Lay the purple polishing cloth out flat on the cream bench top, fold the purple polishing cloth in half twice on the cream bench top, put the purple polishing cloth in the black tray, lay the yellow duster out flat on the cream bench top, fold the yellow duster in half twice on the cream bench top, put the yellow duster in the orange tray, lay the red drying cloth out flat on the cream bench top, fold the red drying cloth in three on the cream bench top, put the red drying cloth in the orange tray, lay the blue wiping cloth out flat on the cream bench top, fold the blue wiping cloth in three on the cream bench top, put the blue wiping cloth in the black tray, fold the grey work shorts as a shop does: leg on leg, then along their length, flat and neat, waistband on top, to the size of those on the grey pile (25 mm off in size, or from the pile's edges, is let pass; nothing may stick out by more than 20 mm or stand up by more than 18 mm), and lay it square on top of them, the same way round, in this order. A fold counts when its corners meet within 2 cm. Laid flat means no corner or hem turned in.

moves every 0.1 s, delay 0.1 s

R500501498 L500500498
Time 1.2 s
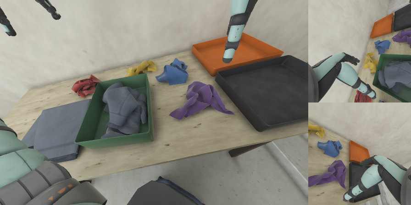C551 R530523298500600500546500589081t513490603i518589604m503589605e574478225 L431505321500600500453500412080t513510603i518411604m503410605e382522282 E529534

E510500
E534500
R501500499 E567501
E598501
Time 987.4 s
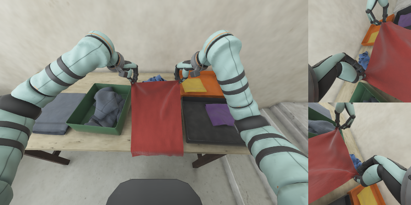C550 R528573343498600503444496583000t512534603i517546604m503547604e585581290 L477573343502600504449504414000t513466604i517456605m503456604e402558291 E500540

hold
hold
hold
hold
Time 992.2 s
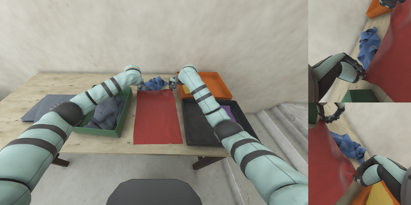C550 R528613374500600498468502595000t512534603i517546604m503547604e570592290 L476612374481598503478499402000t513466604i517456605m503456604e424574298 E500540

R500507510496502499500 L500506512495497501500
R500507511496502499500 L500506512495497501500
R499506511495503498500 L500506512496497501500
R499506511495503498500 L500506512496497501500
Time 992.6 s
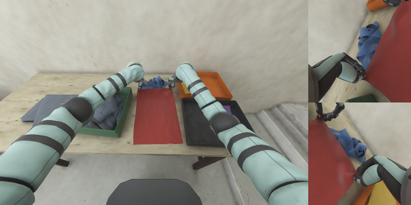C550 R528616379502600490471510595000t512534603i517546604m503547604e565586294 L476615380480598494483490402000t513466604i517456605m503456604e434571300 E500540

R500507510496503498500 L500506511496497502500
R500506507497502499500 L501505509496497501500
R501504505497502499500 L500504505498498501500
L500502501
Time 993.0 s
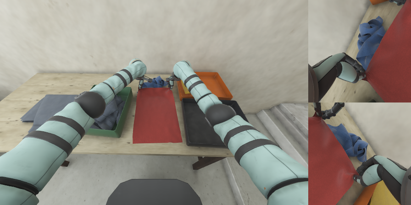C550 R528619383504599483475517595000t512534603i517546604m503547604e558577298 L476618384479597486487483402000t513466603i517456605m503456604e447566302 E500540

R499500499 L500501499500500500500
hold
hold
L499500499
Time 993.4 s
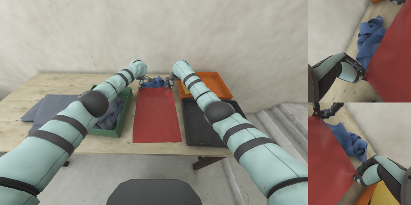C550 R528619383504598483476518595000t512534603i517546604m503547604e556575299 L476618385479597486488483402000t513466603i517456605m503456604e450564302 E500540

R500501500t502503499i500498499m501500500 L499499500t501494498i500504498m500501500
R500501501t501496501i500504501m500505501 L499499500t500503500i500496500m500494501
R500501502501499500500t501488502i501511501m500510501 L499500501t500512501i500488500m500488501
R500501502t500486502i501512501m500511501 L500500501t500514501i500487500m500487500
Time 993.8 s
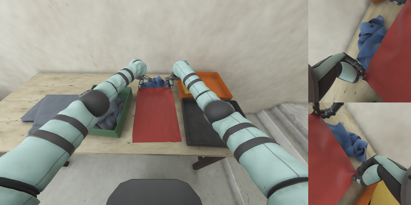C550 R528619384504598483476518595004t513532603i517548604m504550605e556574300 L476618386479597486488483402001t513467603i518453605m503452605e451564302 E500540

Rt500490501m500507500 L500500499501500501500t500511501m500491500
hold
L499500498500500500500
hold
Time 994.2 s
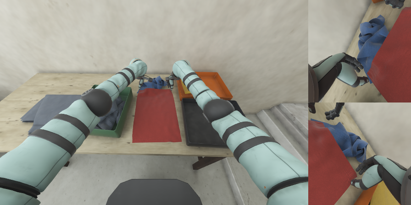C550 R528619385505598483475517595026t513520604i518559605m504559605e555573300 L476618386478597486488483402025t513480605i518442605m503441605e454563302 E500540

hold
hold
hold
L500500497
hold
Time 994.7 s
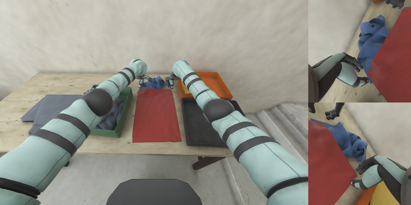C550 R528619385505598483475517595026t513520604i518559605m504559605e555573300 L476618386478597486488483402026t513480605i518441605m503441605e454562301 E500540

hold
hold
R501496498501500500500 L499496498501500500500
R501490498502500501500 L499490498502500500500
R501485499503500501500 L499485498503500499500
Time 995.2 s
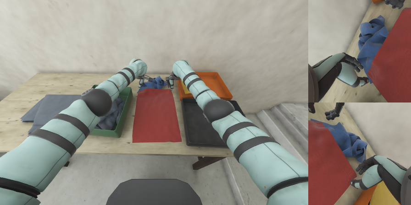C550 R528619385505599484475517595026t513520604i518559605m504559605e556573300 L476617386478597487488484402026t513480605i518441605m503441605e453563302 E500540

R501482500504501501500 L499481497504500499500
R501480497505500501500 L499480495505501498500
R501481493505499501500 L499481493505502497500
R501483489506499502500 L498482490506503497500
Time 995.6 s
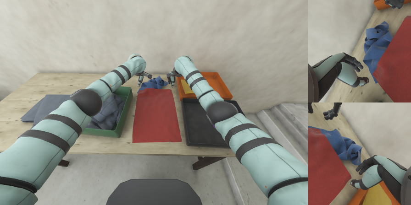C550 R529611385503599490475510596026t513520604i518559605m504559605e560576299 L476609386480598493487490401026t513480605i518441605m503441605e443564302 E500540

R502483487507499502500 L498483486506504497500
R503483486506498502500 L499484484506504496500e471503496
R503483485506498502500 L499485484506504496500
R502483485507498502500 L498485485506504496500
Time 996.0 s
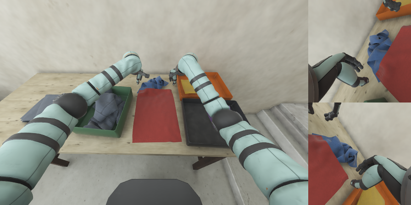C550 R529603381500600500473500596026t513520604i518559605m504559605e566583296 L475601381484599504481501402026t513480605i518441605m503441605e429567301 E500540

R502483486506498502500 L498484485506503496500
R502483487506498502500 L498485485506503496500
R502485487506498502500 L498486486505504497500
R502488489505499502500 L498488488504503498500
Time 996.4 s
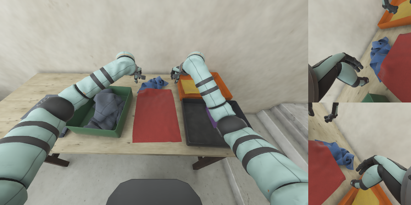C550 R530595375497599511471489595026t513520604i518559605m504559605e572588292 L475594375491599514477512403026t513480605i518441605m503441605e418568298 E500540

R501491492504499501500 L499492491503502498500
R501496495
hold
L500500499
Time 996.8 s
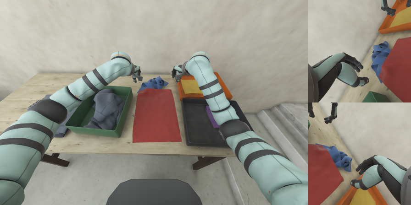C550 R531591372495599516469483594026t513520604i518559605m504559605e574590290 L475590372494598519474517405026t513480605i518441605m503441605e414569296 E500540

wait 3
R500500499
hold
L500501500
hold
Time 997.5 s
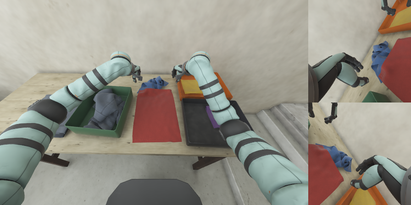C550 R531590372495599516469483594026t513520604i518559605m504559605e574590290 L474590372494598519474517405026t513480605i518441605m503441605e414569296 E500540

hold
hold
R499503493499500500500 L501504493500500499500
R499506485498499500500 L503508486499501499500
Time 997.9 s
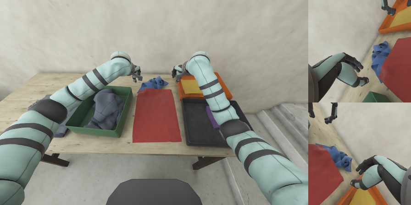C550 R531591372495599516469483594026t513520604i518559605m504559605e574590290 L475590372494598519474517405026t513480605i518441605m503441605e414569296 E500540

R498510477498499499500 L504511478497502499500
R496514472497499499500 L505513472496502499500
R495515470496498499500 L504514470496502499500
R495516470496498499500 L504515471495502499500
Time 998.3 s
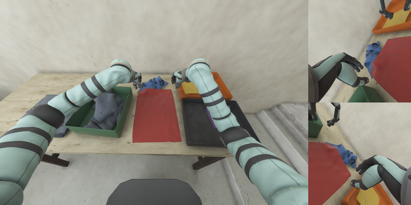C550 R529595361496599512468487594026t513520604i518559605m504559605e576595286 L477595362496599515471514405026t513480605i518441605m503441605e411572294 E500540

R495516470496498499500 L504516471495502499500
R496516469496498499500 L504515471495502499500
R496516469496499499500 L505515470495502499500
R496515470496499498500 L505516469495502499500
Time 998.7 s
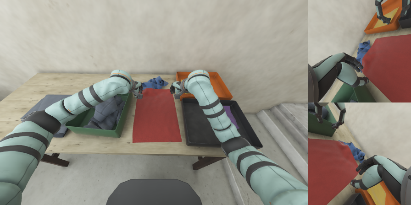C550 R528602348497600507465492593026t513520604i518559605m504559605e578602279 L478602349498600509469508405026t513480605i518441605m503441605e407576290 E500540

R496515470495498498500 L504515470496502499500
R496514471495498499500 L504514471496502499500
R496512476 L503513477496501499500
R497510483498499499500 L503509484497501499500
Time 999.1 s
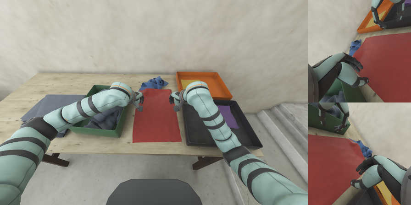C550 R526608335499600502463498593026t513520604i518559605m504559605e579607273 L480608336500600503466503406026t513480605i518441605m503441605e404580286 E500540

R498506491498499499500 L502505491
hold
hold
hold
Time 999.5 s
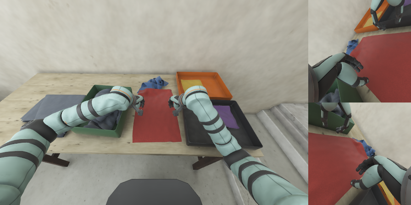C550 R525610332500600500462500593026t513520604i518559605m504559605e579609271 L481610333501600501466501406026t513480605i518441605m503441605e404582285 E500540

B496500500
B484499500
B469498500
B457497500
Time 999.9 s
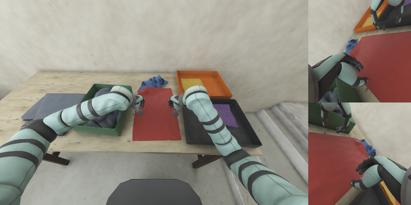C550 R525610331500600499462501593026t513520604i518559605m504559605e579609270 L481610332501600500466500406026t513480605i518441605m503441605e404581284 E500540

B451497500
L500500498 B452497500
B459497500
B472498500
